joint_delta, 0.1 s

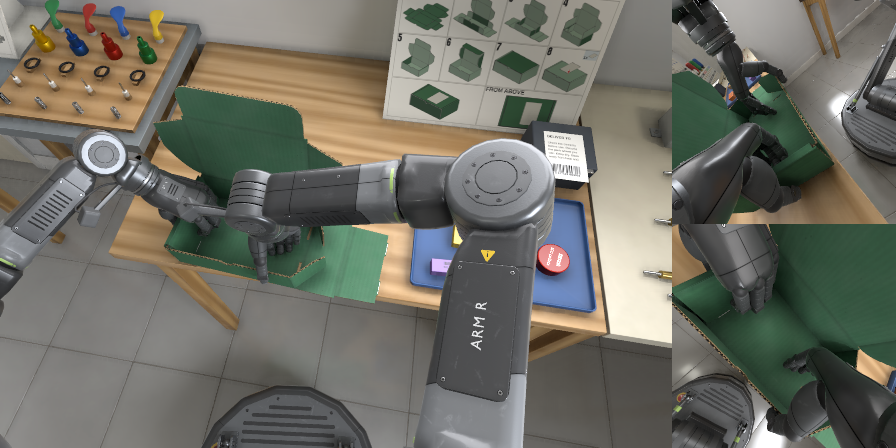R joints 100 17 -114 101 85 -66 86, 398 -11 843, -49 1 -87, 87 0 -49, 71, tips 18 15 121, 20 100 126, 4 102 124, -12 107 121, -28 104 102. L joints 54 34 -50 82 91 -84 -66, 478 141 825, 0 -1 -100, 19 98 -1, 24, tips 15 -14 125, 20 -54 120, 5 -52 116, -11 -52 114, -23 -52 103. Torso joints 270. Base. Camera 134 -151 1528, 46 3 -89, 4 -100 -1

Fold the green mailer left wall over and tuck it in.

R497500499497506499496501t500500500i500500500m499504500r500501500l500501499 L499498498496498499498497t500499500i500504498m500501499r500499500l500498500 B500500500
